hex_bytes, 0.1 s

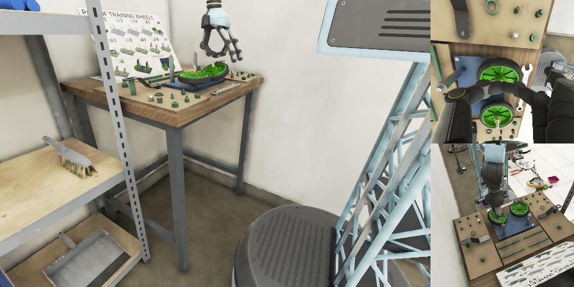R 10 104 954, 10 99 -3, 87 -10 -49, 0, tips 0 -11 157, 30 94 176, 0 5 159, -30 94 176. Base. Camera 1012, 2 49 87, 100 -3 0

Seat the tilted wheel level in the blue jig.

7CC7F67F57CE86C76CFFF800800800800800800800800800800800800800800800
